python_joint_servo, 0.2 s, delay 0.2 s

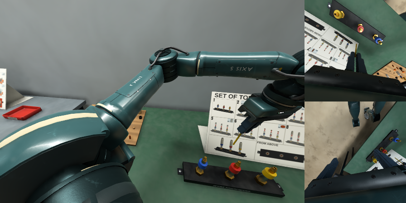R joints 114 48 -67 118 -53 115 -97, 300 -185 341, 0 0 -100, 0 100 0, 110. L joints 108 18 -91 89 -81 102 -51, 469 60 234, 10 16 -98, -85 52 0, 7. Torso joints 378. Base. Head 50 32. Camera 87 69 488, 55 65 -53, 77 -64 0
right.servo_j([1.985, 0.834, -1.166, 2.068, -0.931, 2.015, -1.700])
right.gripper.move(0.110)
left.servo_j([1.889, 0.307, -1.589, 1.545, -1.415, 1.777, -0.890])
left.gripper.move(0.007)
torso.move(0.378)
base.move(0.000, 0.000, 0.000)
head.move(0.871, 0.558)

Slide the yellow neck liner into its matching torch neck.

left.servo_j([1.880, -0.027, -1.589, 1.120, -1.453, 1.771, -1.049])
left.gripper.move(0.000)
